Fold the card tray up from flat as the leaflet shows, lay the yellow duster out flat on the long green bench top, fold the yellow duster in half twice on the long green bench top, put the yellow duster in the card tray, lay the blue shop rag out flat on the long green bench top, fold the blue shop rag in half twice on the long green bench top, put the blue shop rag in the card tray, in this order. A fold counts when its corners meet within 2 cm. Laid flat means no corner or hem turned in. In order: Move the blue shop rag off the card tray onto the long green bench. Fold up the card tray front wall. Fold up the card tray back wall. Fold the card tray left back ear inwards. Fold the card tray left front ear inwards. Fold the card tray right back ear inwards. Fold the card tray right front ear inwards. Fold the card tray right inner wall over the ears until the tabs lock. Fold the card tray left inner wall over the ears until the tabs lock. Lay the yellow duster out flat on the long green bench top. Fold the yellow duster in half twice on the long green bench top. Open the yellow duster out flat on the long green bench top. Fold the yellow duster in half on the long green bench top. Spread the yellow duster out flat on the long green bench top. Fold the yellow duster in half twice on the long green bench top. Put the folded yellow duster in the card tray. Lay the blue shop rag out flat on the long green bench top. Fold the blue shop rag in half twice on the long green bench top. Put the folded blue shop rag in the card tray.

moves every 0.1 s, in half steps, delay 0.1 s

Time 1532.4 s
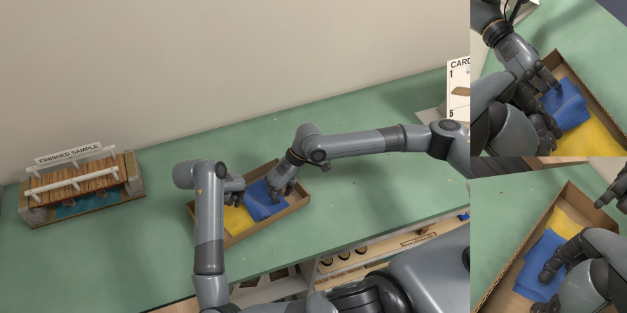C550 R519748414501600499414500449012t517525623i525564624m506544575r487540566e626692417 L484729397500600499413500451000t523457581i523453624m506456575r487460567e478711306

R497502497
R493506495
hold
hold
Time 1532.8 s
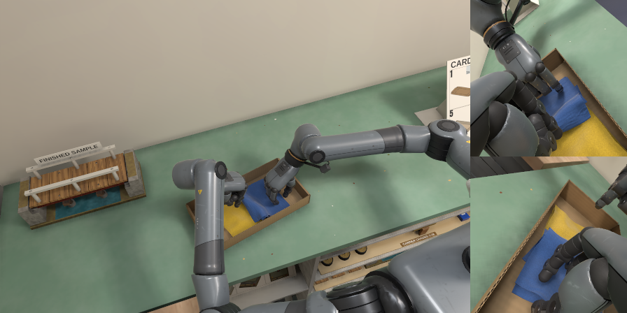C550 R518749413501600499414500449011t517527624i525565625m506544575r487540567e626693416 L484729397500600499413500451000t523457581i523453624m506456575r487460567e478711306

hold
R500500500
R500504500
R500510500
R501512498
R503512499
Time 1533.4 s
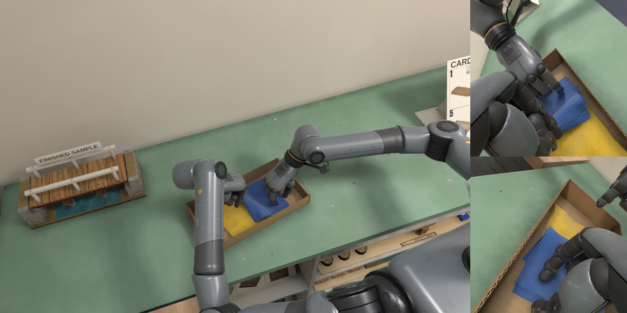C550 R518749413500600499414500449011t517527624i525565624m506544575r487540567e625693416 L484729397500600499413500451000t523457581i523453624m506456575r487460567e478711306

R502512501
R502510501i500502501
R502508501501500498500
hold
Ri500503501
hold
R502508501i500504502
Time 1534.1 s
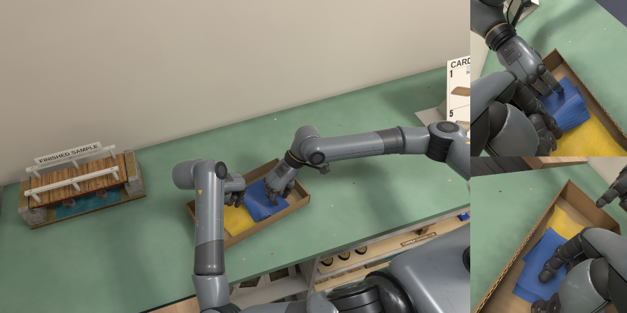C550 R518749413500600499414499449011t517527624i525564624m506544575r487540567e625694416 L484729397500600499413500451000t523457581i523453624m506456575r487460567e478711306

hold
hold
R502508501500500500500i500504501
hold
R502506501500500500500i501505500
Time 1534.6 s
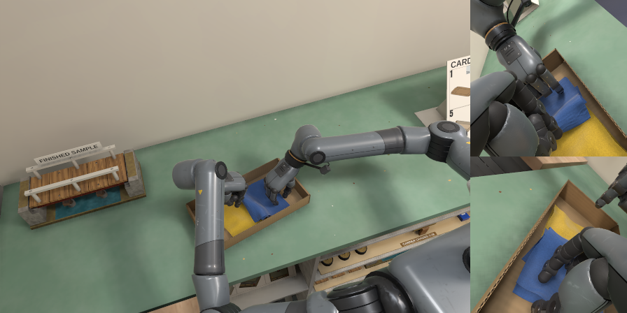C550 R518749413499600499414498449011t517527624i525564625m506544575r487540567e626694416 L484729397500600499413500451000t523457581i523453624m506456575r487460567e478711306

hold
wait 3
R500506500500500500500
hold
R500504500499500502500i500504501
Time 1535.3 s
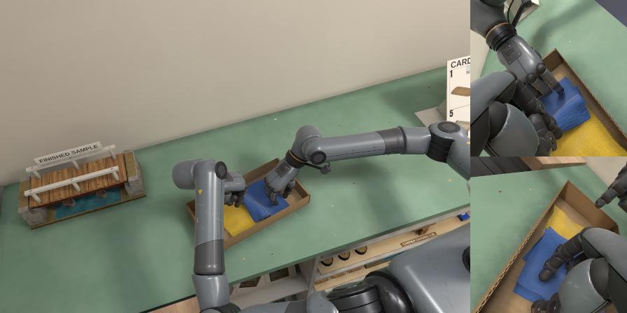C550 R518749413498600498414498449011t517527624i525566625m506544575r487540567e626694416 L484729397500600499413499451000t523457581i523453624m506456575r487460567e478711306

hold
R500506500
hold
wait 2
R500506500499500502500
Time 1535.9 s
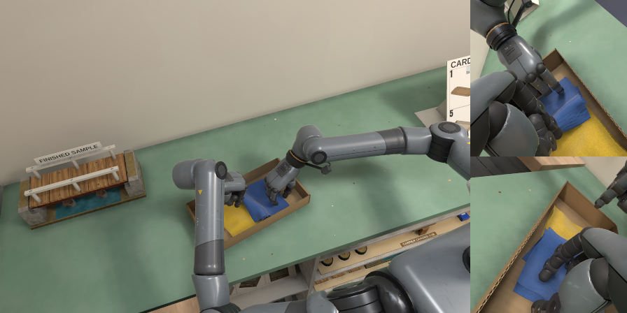C550 R518749413497600498414497449012t517527624i525566625m506544575r487540567e627694416 L484729397500600499413499451000t523457581i523453624m506456575r487460567e478711306

R500506500498500504500i500503502
Rt499501500
R500506500i500502501
hold
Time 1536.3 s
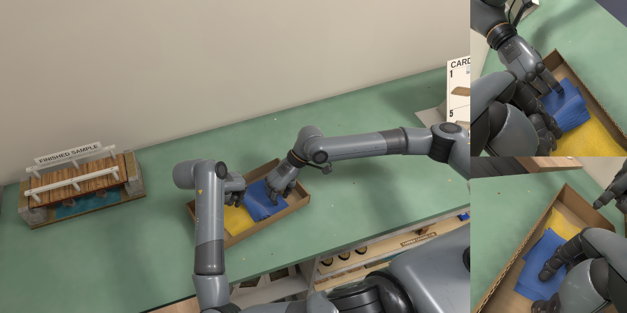C550 R518749413495600497414495449011t517527624i525566626m506544575r487540567e628695416 L484729397500600499413499451000t523457581i523453624m506456575r487460567e478711306

Ri500502500
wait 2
Rt500505500i499493500
Ri499493499
Ri499492499
R502506501t500505500i499491499
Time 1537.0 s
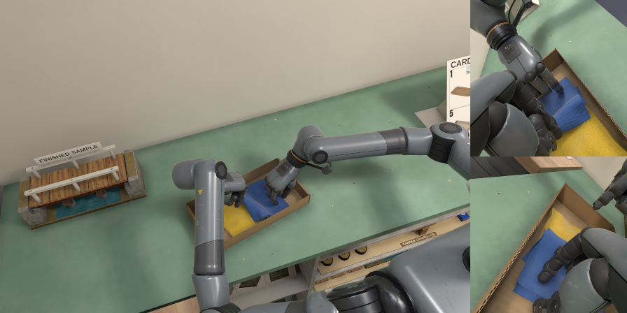C550 R518749413495600497414494449006t516530624i525563626m506544575r487540567e628695416 L484729397500600499413500451000t523457581i523453624m506456575r487460567e478711306

hold
Rt500505500i499493499
Rt500505500i499492499
Rt500506500
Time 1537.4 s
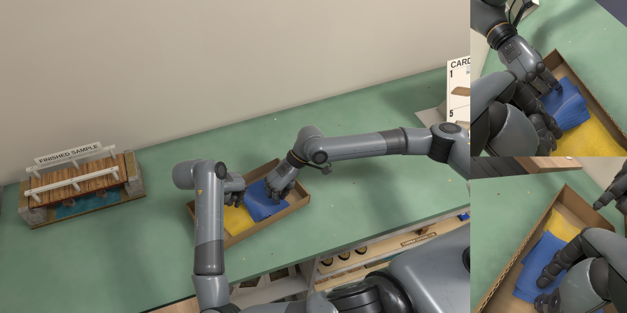C550 R517749413495600497414494449000t516534624i524556626m506544575r487540567e628695416 L484729397500600499413500451000t523457581i523453624m506456575r487460567e478711306

Rt501507499i500497499
Rt501508499i500499499
Rt501508499
R500506500
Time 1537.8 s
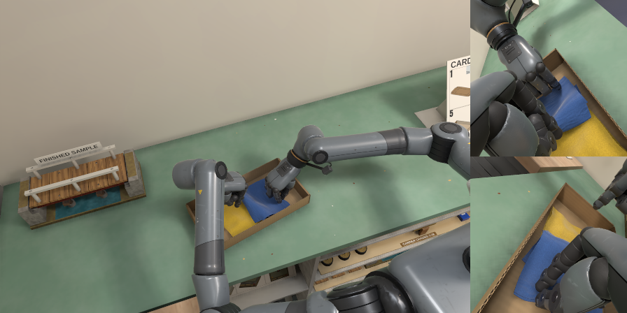C550 R518749413495600497414495450000t516538624i524553625m506544575r487540567e628695416 L484729397500600499413499451000t523457581i523453624m506456575r487460567e478711306

Ri500498499
Rt501507498i499493498m500500499r500500499
Rt501511496i499489496m500500497r500500497
Rt502512496i499488496
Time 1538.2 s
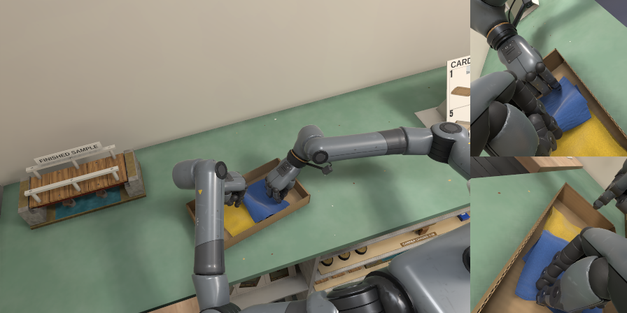C550 R518749413495600498414495450000t516541624i524553625m506544575r487540567e628695416 L484729397500600499413499451000t523457581i523453624m506456575r487460567e478711306

Rm500500497r500500497
Rm500500497r500500497
Rm500500497r500500497
Rm500500497r500500497
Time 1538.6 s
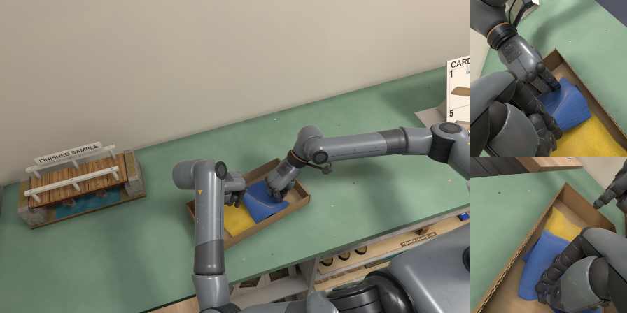C550 R518749413496600497414495450000t516544624i524549624m506544570r487540563e628695416 L484729397500600499413500451000t523457581i523453624m506456575r487460567e478711306

Rm500500497r500500497
Rm500500497
Rm500500497r500501497
R500500500t503514494i499488494m500500497
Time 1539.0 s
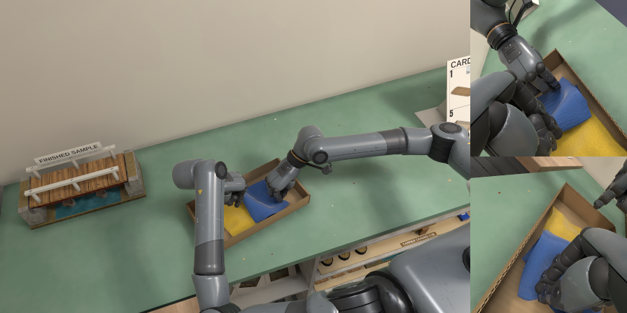C550 R518749413496600497414495450000t516544624i524549624m506544567r487540559e628695416 L484729397500600499413499451000t523457581i523453624m506456575r487460567e478711306

R498498499t503517493i499486493m500501498
R497492497i499486493m500501498r500501499
R497486497
R496482498r500501499
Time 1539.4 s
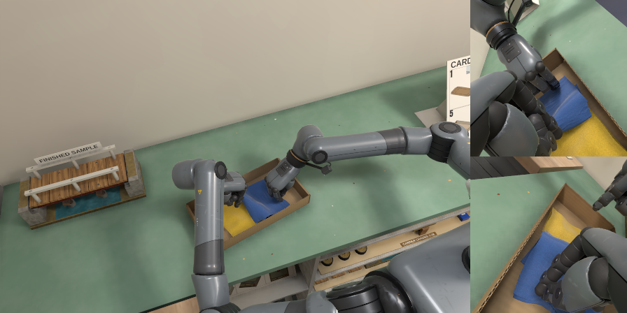C550 R517748413496600497414495449000t513548622i523546623m506545564r487542557e628695416 L484730397500600499413500451000t523457581i523453624m506456575r487460567e478711306

R497482497r500501499
R495484496
R493484495t505509496i499491496
R493484495r500500501
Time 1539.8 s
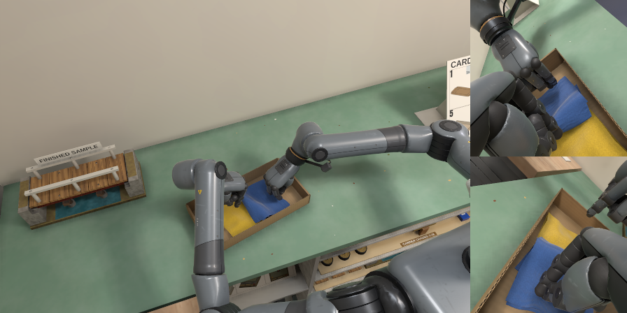C550 R517745412496600497414495449000t513548622i523546623m506545564r486543556e627693417 L484729397500600499413500451000t523457581i523453624m506456575r487460567e478711306

R495486496t505509497m500500501
R497488497
R497492497
R498494499t505507497i500494497
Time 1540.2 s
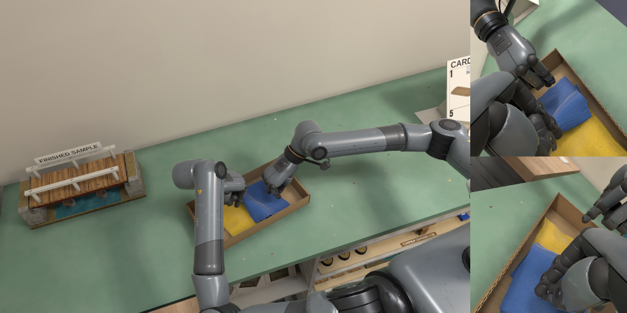C550 R515742411496600497414495449000t513548622i523545623m506545564r486543557e626692417 L484729397500600499413500451000t523457581i523453624m506456575r487460567e478711306

Rt505505498i500495498m500499501r500499501
Rt505506498m500499502
Rt505509497i499491496m500499501
Rt505508497i500493496
Rt505506498i500495498
Rt505507497i500495497m500500501r500500501
Rt505510496i499491496m500500501
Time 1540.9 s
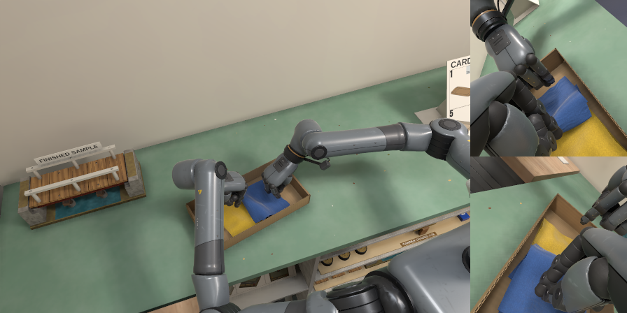C550 R515741411496600497414495449000t513547622i523546623m506544565r487542558e626692417 L484729397500600499413500451000t523457581i523453624m506456575r487460567e478711306

Rt505509497i500492496m500501500r500501500
Rt505512495i499489494m500500499
Rt505511496i499490495r500501499
Rm500500499r500500499
Rt505512495i499490495m500500499r500500499
Rt505510496i499491495r500500499
Ri499491496
Rt505510496i499491495
Rt505511496i499490495m500500499
Rt505509497i499492496
Rt505511496i499491495
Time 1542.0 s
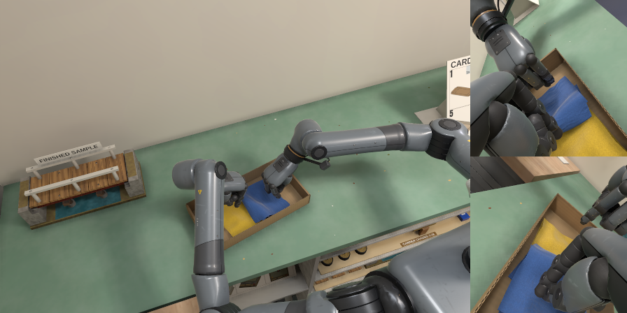C550 R515742411496600497414495449000t513548621i523545623m506545564r486543557e626692417 L484729397500600499413500451000t523457581i523453624m506456575r487460567e478711306

Rt505509496i499492496
Rt505509497
Rt505510496i499491496
Rt505511496i499490495
Rt505509497i499492496
Rt505508497i499493497
Rm500500501r500500501
Rt505507497i500494497
Rt505505499i500495498m500499501r500499501
Rt505506498i500495497m500499501r500499501
Rt505509497i499492496
Rt505506498i500496498
Rt505509497i500493497
hold
Rt505508497
Rt505506498i500494498
Ri500495498
Rt504505498i499496498m500500501
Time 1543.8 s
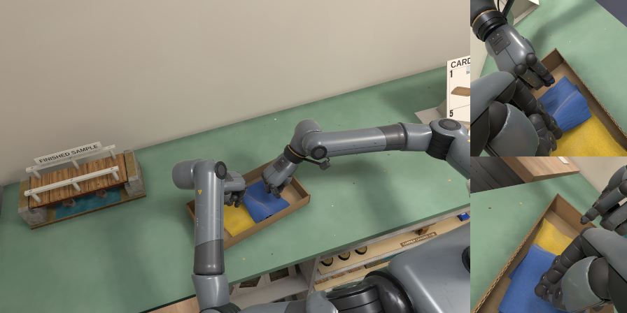C550 R515742411496600497414495449000t513547622i523546623m506544565r487542559e626692417 L484729397500600499413500451000t523457581i523453624m506456575r487460567e478711306

Rt503495502i500505502m500500503r500499502
Rt504503499i500497499m500499504r500499504
Rt505507498i500493497m500500502r500500502
Rt503497501i500503501m500500502r500500502
Rm500500503r500500502
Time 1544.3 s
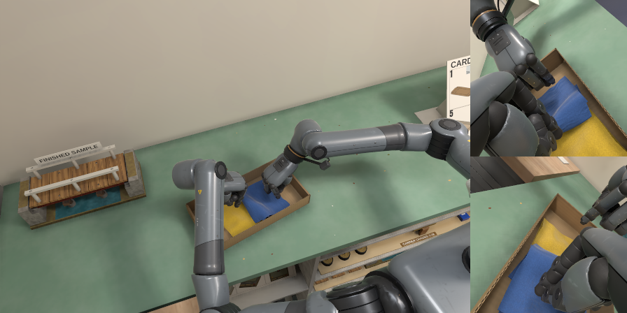C550 R515742411496600497414495449000t513546622i523545623m506544568r487541561e626692417 L484729397500600499413500451000t523457581i523453624m506456575r487460567e478711306

Rt504501500i500501500m500500504r500499503
Rt505504499i500496499m500500502
Rt505509497i499492496m500500499r500500499
Rt505509497i499491496m500500497r500500497
Rm500500497
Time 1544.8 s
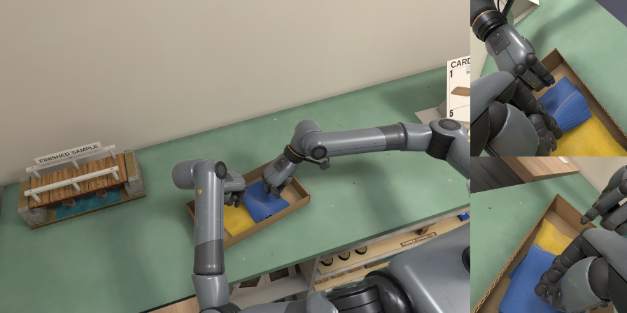C550 R515742411496600497414495449000t513546622i523546623m506544572r487540564e626692417 L484729397500600499413500451000t523457581i523453624m506456575r487460567e478711306

Rt505509497m500500497r500500497
Rt505507497i500494497m500500497r500501498
Rt505506498i500495498
Rt505507498i500494498r500501499
Rt505510497i499491496m500500499r500501499
